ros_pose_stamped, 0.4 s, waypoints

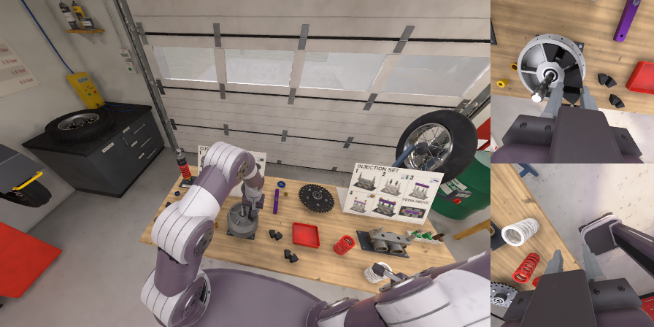R 197 -421 180, 0 1 -100, -96 29 0, 40. L 432 69 167, -1 0 -100, 0 -100 0, 34. Base. Camera 22 16 880, 71 15 -69, 21 -98 0
right_pose: {position: {x: 0.1973, y: -0.4208, z: 0.1803}, orientation: {x: -0.596, y: 0.803, z: 0.004, w: 0.001}}
right_gripper: {position: 0.0403}
left_pose: {position: {x: 0.4321, y: 0.0692, z: 0.1674}, orientation: {x: -1.000, y: 0.000, z: 0.003, w: 0.001}}
left_gripper: {position: 0.0344}
base: {forward: 0.0000, left: 0.0000, turn_left: 0.000}

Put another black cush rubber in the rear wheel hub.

left_pose: {position: {x: 0.4352, y: 0.0732, z: 0.1639}, orientation: {x: -1.000, y: 0.000, z: 0.003, w: 0.001}}
left_gripper: {position: 0.0206}
